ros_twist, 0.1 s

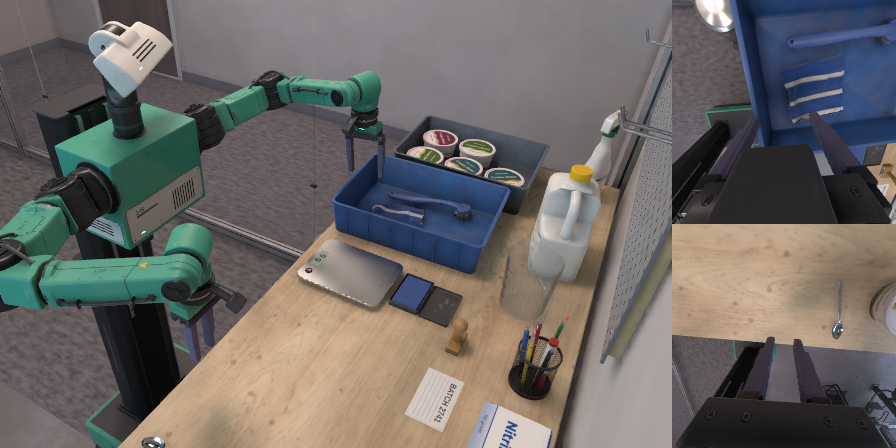R 428 -241 1039, -4 0 -100, 0 -100 0, 27. L 413 440 1051, 8 1 -100, 100 3 8, 75. Camera 936 -700 1807, -38 71 -60, 87 49 3

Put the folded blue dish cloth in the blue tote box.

right_twist: {linear: {x: 0.000, y: 0.000, z: 0.000}, angular: {x: 0.00, y: 0.00, z: 0.00}}
right_gripper: {position: 0.027}
left_twist: {linear: {x: -0.036, y: -0.005, z: -0.002}, angular: {x: 0.00, y: 0.00, z: 0.00}}
left_gripper: {position: 0.075}
